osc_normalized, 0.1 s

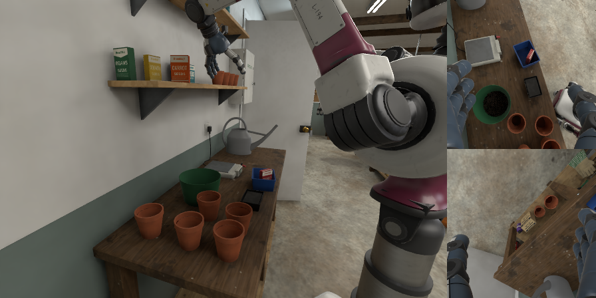R 638 -448 1264, 0 0 -100, 0 100 0, 126, tips 0 -75 145, 23 74 147, 0 74 147, -23 74 147. L 602 230 1447, 30 -58 -76, -89 -45 0, 116, tips 0 67 145, 23 -66 146, 0 -66 146, -23 -66 147. Camera -172 621 1378, 86 -42 -27, -44 -90 2

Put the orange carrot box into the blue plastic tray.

[0.000, 0.000, 0.000, 0.000, 0.000, 0.000, -1.00, 0.000, 0.000, 0.000, 0.000, 0.000, 0.000, 0.000, 0.000, 0.000, 0.000, 0.000, 0.000, -0.046, 0.101, 0.095, 0.020, 0.016, 0.086, -0.84, 0.000, 0.000, 0.000, 0.000, 0.000, 0.000, 0.000, 0.000, 0.000, 0.000, 0.000, 0.000]
